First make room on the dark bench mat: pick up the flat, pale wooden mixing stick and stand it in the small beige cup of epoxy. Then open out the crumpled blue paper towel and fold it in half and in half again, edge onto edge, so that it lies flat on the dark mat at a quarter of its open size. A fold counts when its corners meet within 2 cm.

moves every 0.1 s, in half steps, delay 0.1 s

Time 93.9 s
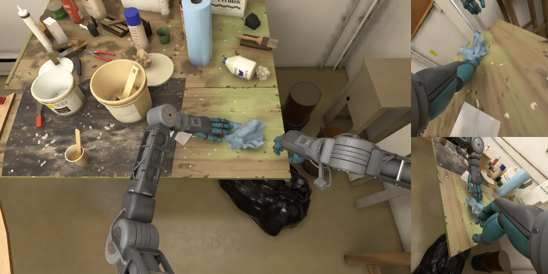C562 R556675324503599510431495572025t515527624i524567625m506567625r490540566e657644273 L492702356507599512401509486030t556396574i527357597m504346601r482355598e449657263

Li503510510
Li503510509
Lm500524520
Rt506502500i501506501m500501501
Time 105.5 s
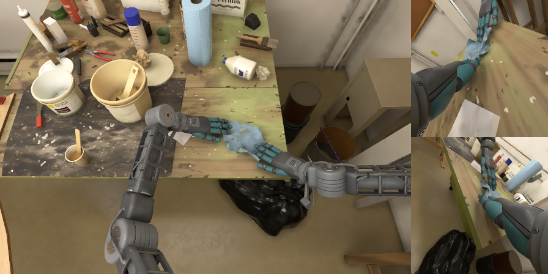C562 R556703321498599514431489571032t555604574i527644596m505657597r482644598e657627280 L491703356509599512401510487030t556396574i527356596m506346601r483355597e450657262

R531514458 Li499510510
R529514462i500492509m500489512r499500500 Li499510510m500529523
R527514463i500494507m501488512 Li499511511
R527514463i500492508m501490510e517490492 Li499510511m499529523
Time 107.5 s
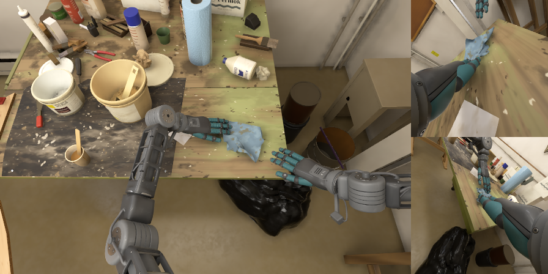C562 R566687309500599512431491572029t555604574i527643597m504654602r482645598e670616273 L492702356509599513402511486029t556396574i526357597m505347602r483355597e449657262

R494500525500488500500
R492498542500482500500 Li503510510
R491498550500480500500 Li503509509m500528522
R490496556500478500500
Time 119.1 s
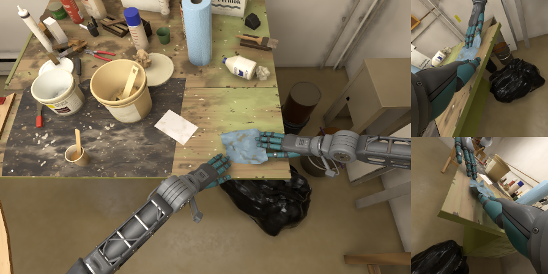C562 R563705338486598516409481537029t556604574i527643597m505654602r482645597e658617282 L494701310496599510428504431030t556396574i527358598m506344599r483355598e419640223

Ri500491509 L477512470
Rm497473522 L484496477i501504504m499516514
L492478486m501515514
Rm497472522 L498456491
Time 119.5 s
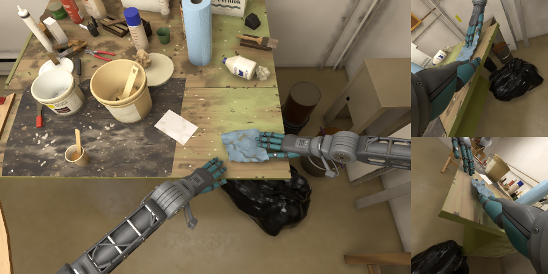C562 R563705338486598516409481537030t556604574i527643596m505654601r482645597e658617281 L491700307496599509428504430025t556396574i527361601m502351607r483355598e416631222

L501438494i500497497m502510508
L503432498i500495495m501497497
L502442496m501488489
Ri501491510 L502466496m501487489
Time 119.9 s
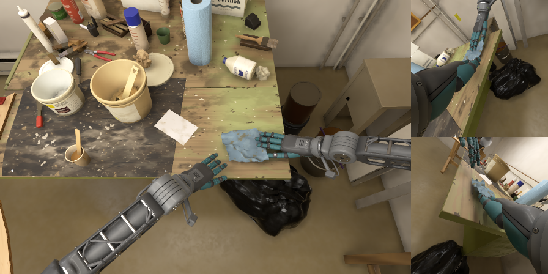C562 R563705338486598516409481537030t556604574i526643597m504654601r482645597e658617281 L491688306494600507428500430022t556396574i527358598m504359614r483355598e414624223

Lm501491492
Rm498472522 Lm500496495
hold
Rm498471522
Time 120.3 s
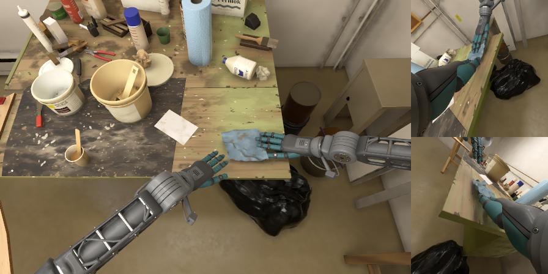C562 R563705338486598516409481537030t556604574i526644597m504654601r482645598e658617281 L491685306494600506428500430029t556396574i527357597m504348603r483355598e414621224

Lm500499499
Ri501490509
L499500498
hold
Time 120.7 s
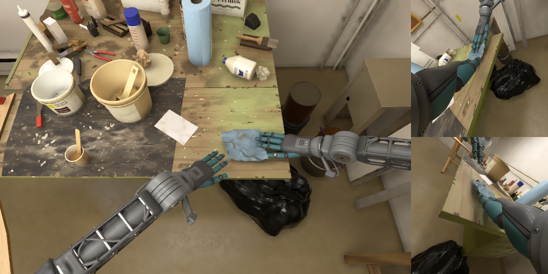C562 R563705338486598516409481537029t556604574i526643597m504653602r482645598e658617281 L491685306494600506428500430029t556396574i527357597m504347601r483355598e414621224

hold
Rm499472522
Ri502491508m499473522
hold
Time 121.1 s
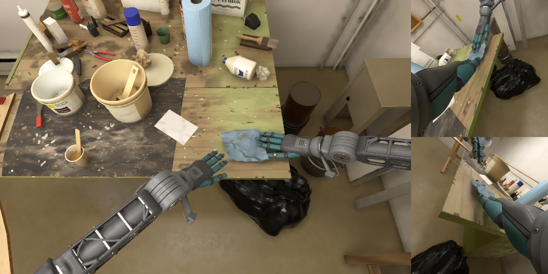C562 R563705338486598516409481537029t556604574i526643597m504653602r482645598e658617281 L490685307494600506428500430029t556396574i527357597m504347601r483355598e414621224

R513536490e469492516
R507526492i502491509m498472522e468484517
R501514494
R496502495i502493508
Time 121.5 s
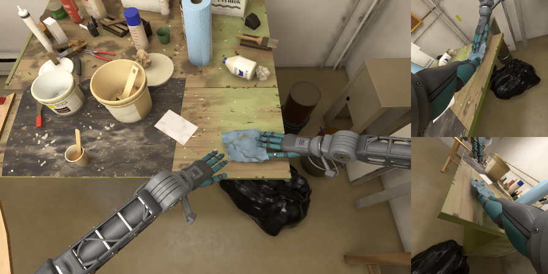C562 R563704338487598516409482537027t556604574i527640600m505652604r482645598e657615282 L491685307494600506428500430029t556396574i527357597m504347601r483355598e414620224

R492492499
R490484500i501498503m498478517
R494474502i500503497m498483513
R500464503494498489500i499507493m499487509
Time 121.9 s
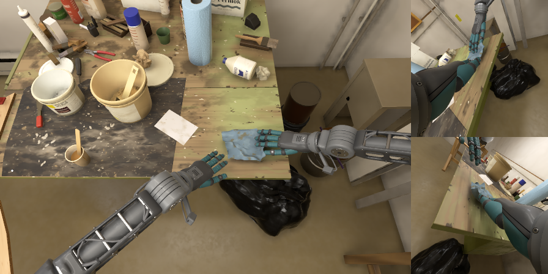C562 R560699338491599513408487538020t556604574i528636605m503641614r482645598e655613283 L490685306494600506428500430029t556396574i527357597m504347601r483355598e414620224

R496458508497492492500i499506493m500495503
R487458515498486494500i499504495m501509494
R472464527499478496500m502520484
R461476535499470498500m502517485
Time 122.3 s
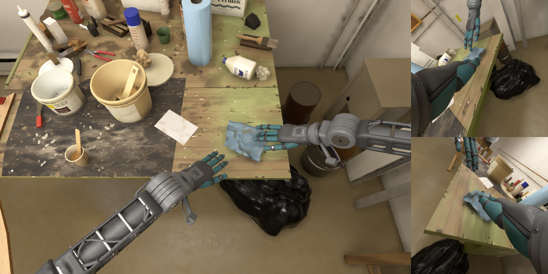C562 R559692340494599511406491532021t556604574i527643598m503638617r482645598e654610284 L491685306494600506428500430029t556396574i527357597m504347601r483355598e414620224

R453494537500466500500m501512488
R448510538500466500500
R455530530501474502500
R471550518501484502500t500500501 L501500504
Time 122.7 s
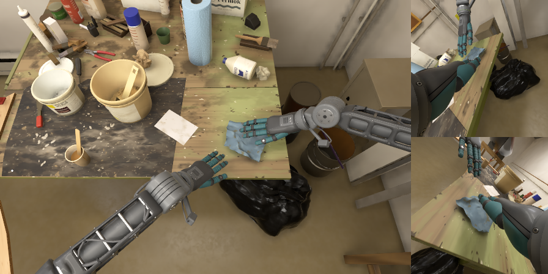C562 R550691348492599509401492510029t555604574i527643597m504653602r482645598e644620287 L491685306494600506428500430029t556396574i527357597m504347601r483355598e414620224

R492560506e471536502 L508500517500494500500e508552504
R508556501 L517498535500486500500e522596516
R517550502 L526494553502480499500e537616532
R521546501500500500500 L529490563502478499500
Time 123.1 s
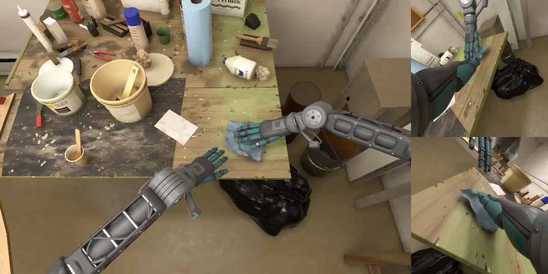C562 R548702349492599509401491505030t556604575i527643597m504654602r482645598e637628288 L492685311493600506433500426029t556396574i527357597m504347601r483355598e416630225

R520542500 L528490562500480500500
R520544497i499497504m499495506 L524492550500482500500
R519542495i499494507m499492510 L519496534500488500500
R518536494i499492510m499490513r500496505
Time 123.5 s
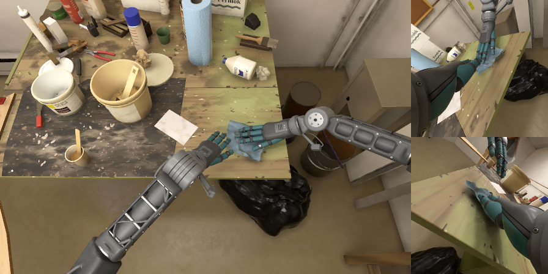C562 R550706350486599510401486504037t556604575i527650588m505661591r482649592e639634285 L498683323493600505444500417029t556396574i527357597m504347601r483355598e426649236

Ri499490513m499487516r500494507
Ri500489514m499485518r500493508 L502500496
Ri500487516m499483519r501493509
R516530495i500486517m499486516r501492509
